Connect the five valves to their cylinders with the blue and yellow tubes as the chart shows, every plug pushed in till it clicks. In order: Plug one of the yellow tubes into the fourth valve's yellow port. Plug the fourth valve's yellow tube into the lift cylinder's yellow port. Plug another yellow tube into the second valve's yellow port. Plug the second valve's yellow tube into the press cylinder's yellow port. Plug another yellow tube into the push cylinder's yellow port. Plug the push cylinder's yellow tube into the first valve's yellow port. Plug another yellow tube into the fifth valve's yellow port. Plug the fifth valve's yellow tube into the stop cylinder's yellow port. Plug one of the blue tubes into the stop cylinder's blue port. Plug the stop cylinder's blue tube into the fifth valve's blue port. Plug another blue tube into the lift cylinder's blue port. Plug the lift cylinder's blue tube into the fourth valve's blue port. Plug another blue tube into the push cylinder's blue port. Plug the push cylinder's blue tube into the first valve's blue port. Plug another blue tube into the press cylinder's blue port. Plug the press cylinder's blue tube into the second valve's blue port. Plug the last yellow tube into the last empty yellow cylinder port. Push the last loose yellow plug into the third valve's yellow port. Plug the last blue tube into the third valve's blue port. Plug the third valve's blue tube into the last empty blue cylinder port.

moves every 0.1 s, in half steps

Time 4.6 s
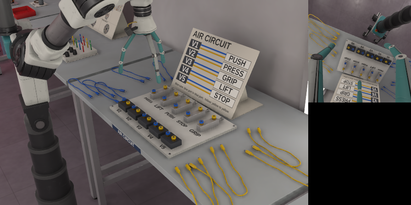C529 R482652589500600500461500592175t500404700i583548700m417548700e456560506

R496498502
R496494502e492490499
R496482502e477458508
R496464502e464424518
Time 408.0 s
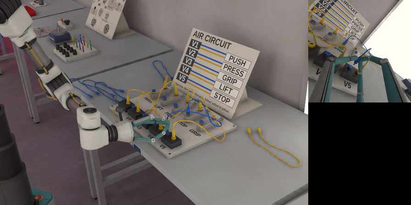C529 R496705584591513540542483411005t500487698i505505697m497505697e387682636

R498496502
hold
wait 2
R496500500502500502500
R496504500504500502500
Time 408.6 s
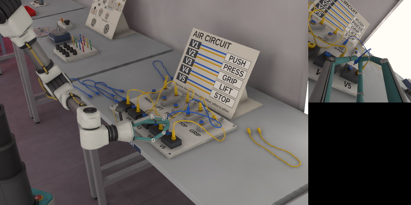C529 R496705584591513540542483411005t500487698i505505697m497505697e387682636

R494506499508500505500
R494508499509500507500
R492506497509500507500
R494508497507500507500
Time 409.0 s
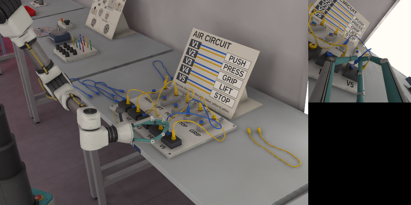C529 R495707584590514540542489410005t500487698i505505697m497505697e387682636

R498506500506500505500
R504506500
R506506503
R508506503
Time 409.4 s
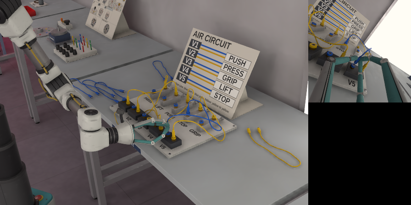C529 R496708584590515541542492410005t500487698i505505697m497505697e387682635

R504506502
R500504500
R496506500
R494510499
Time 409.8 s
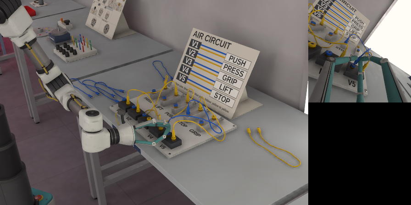C529 R497709584590515541542492410005t500487698i505505697m497505697e388682634

R494512501t500521492i477485488m520484489
R496514502t500524490i474483485m523482486
R496514502t500527489i470481483m526480484
R496516500
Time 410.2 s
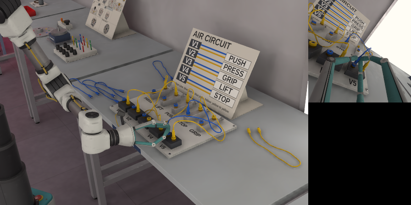C529 R496710584590514541542492410004t500487698i506504697m498505697e387682634

R494516499i470482483m524481485
R494516497
R496518498
R500518498
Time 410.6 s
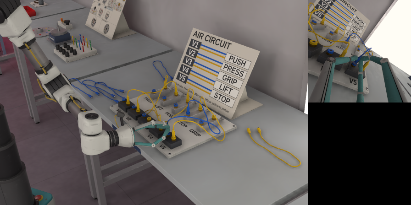C529 R496711583590514541542492410004t500487698i506505697m499505697e387682633

R502518500
R502512502
R500514502
R498514502
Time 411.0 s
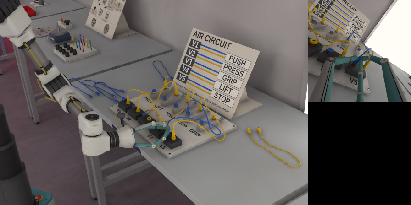C529 R496712584590514541542492410004t500487698i507504697m499505696e387682633

hold
R498514500
Rm522480485
hold
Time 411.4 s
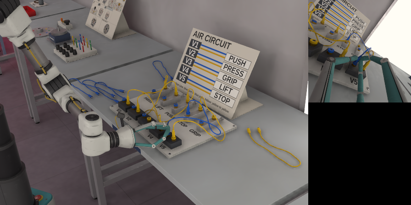C529 R496712584590514541542492410005t500487698i507504697m499505696e387682633

R498506500e506498503
R498496502
R498492502
R498488502t501527489i468482482m522480486
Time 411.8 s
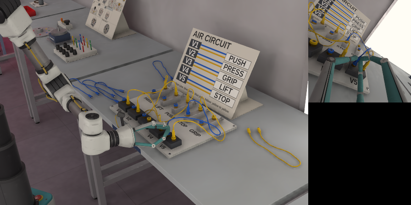C529 R496711584590515541542492410004t500487698i506504697m498505697e388682634

hold
R498490500
Rt501519493i479488489m516484490
Rt501521492i477487488m519483489
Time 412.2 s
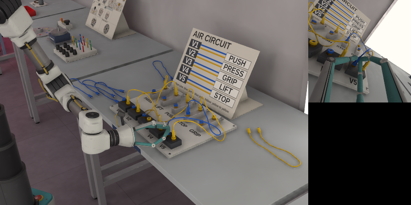C529 R496711584590516541542492410004t500487698i505504697m496505697e388682634

Rt501524491i475484487m522482487
Rt501527489i472482484m526480484
Rt500514495i486491493m514489493
Rt500499500i501500500m500500501
Rt500499500i501501500m499500500
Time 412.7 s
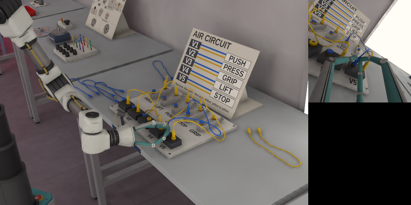C529 R496710583590515541542492410007t500486698i505505697m495505698e387682635

Rt500499500i502501500m499501500
R498498502t500498500i502501500m499500499
Rt500498500i502501500m499501499
Rt500498500i502501500
Rt500500499
R490498497t500502500
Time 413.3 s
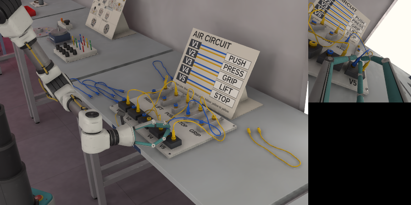C529 R496710584590515541542492410012t500483698i508506697m493507697e388682635

R479494492
R464480484i502501500m498500500
R452458479t500499500i505502501m494502501
R450428476t500498501i506502502m493502502e492502499
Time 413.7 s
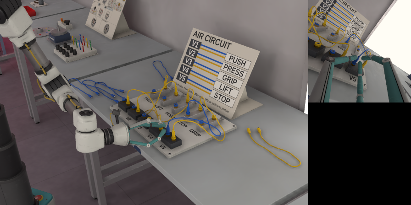C529 R491707581590515541542492410016t500484698i511508698m489508698e385683635

R456398481t500498501e502498502
R463388492500496502500t500498501i503501501m497500501e493502493
R469394509498490504500e475512475
R473420529493480509500e455520455
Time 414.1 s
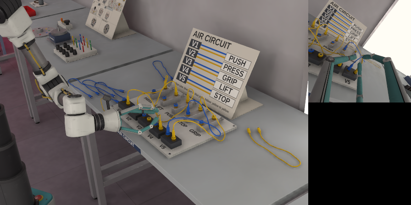C529 R485690580589518543545492411022t500482699i515509699m485509699e383683634

R472450551489470513500e444522440
R474472570484462514500e441520431
R475484582484458516500e434518420
R474488590482458516500e432514410
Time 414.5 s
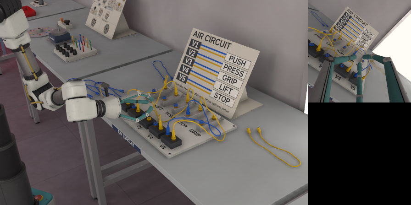C529 R481686593576529558563489423023t500482699i515509699m485509699e373687625

R472490593480458516500e432508402
R469490597480458516500e448502410
R469490601478458516500e462496409
R470490605478458514500e475490413
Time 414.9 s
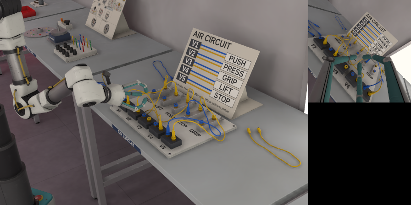C529 R475686609558543569580488441023t500482699i515509699m485509699e363688611

R472492608476458513500e485486404
R470492609477458511500e500484413
R470492611475460511500e512478409
R469492613473460509500e527476418
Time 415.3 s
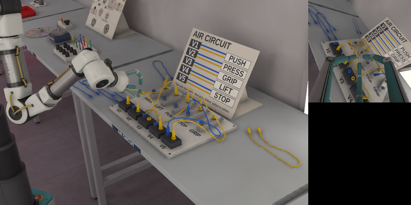C529 R469685627538557573592487462023t500482699i515509699m485509699e361685597

R469494613473460509500e540468412
R467496615471460509500e558470430
R467496613471460507500e572464432
R467498615471460505500e587460441
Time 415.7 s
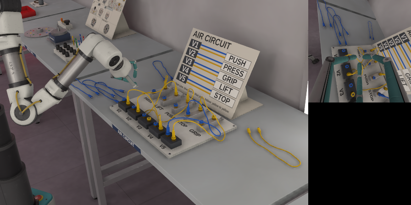C529 R463686646519570569598487486023t500482699i515509699m485509699e368680584

R467498613470462503500e597462458
R468500611470462503500e610456470
R470500611470462501500e621446475
R470502609468462498500e626444490
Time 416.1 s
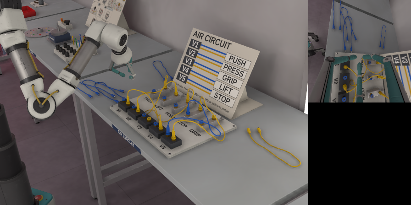C529 R458687663504582558599488510023t500482699i515509699m485509699e385673578

R468506605468462498500e628442506
R469506601468464496500e636430511
R469508597468464494500e634424523
R472510591469464493500
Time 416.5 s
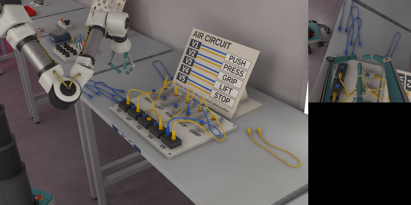C529 R453689679495591541594491532023t500482699i515509699m485509699e407663579

R472512589469464491500e618430559
R472514585469464489500e616418565
R473516578469464489500e603422574
R476520570469466487500e581442587
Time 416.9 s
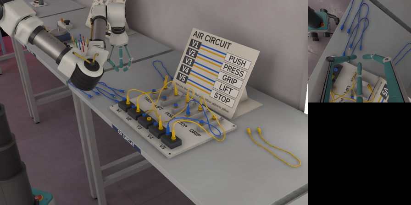C529 R449692692494597522585493552023t500482699i515509699m485509699e427650590

R475522566469466487500e564454596
R475524560472466485500e548468596
R478524552472468483500e534478590
R481524542476470483500e523484579
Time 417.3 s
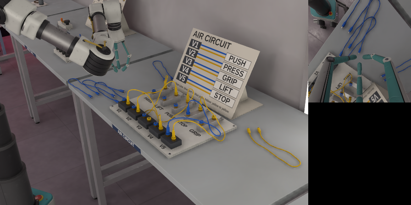C529 R446697701500600505573497568023t500482699i515509699m485509699e436644606

R484522534478472483500e519482568
R487518525481476486500e516480552
R490516519485480488500e511484542
R491514513489486491500e509486529
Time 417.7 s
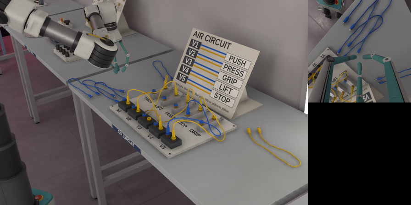C529 R445701704508600494563499577023t500482699i515509699m485509699e438642617

R493510509493488493500e508486519
R493506505495492493500e507488511
R496502502
hold
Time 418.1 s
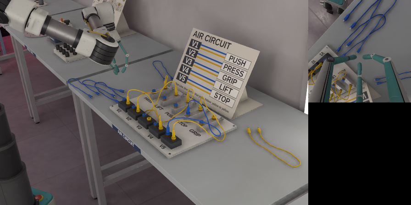C529 R444702705511599492560500580023t500482699i515509699m485509699e439640620

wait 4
R496498498
hold
hold
hold
R491508493500504500500t500503500i498499500m502499500
R485518486500510500500t500504499i496497499m504498499
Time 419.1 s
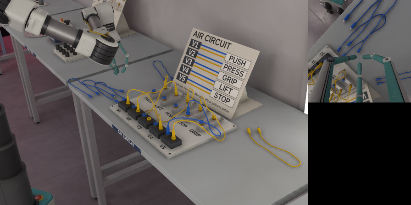C529 R444702705511599492560500580022t500483699i515509699m485508699e439640620

R479532475500516500500t500512496i485491495m515491495
R473540469500524500500t500501500i499499500m501499500
R468552464500532500500t500509497i490494496m510494496
R466558462500536500500t500495502i507504503m493504503
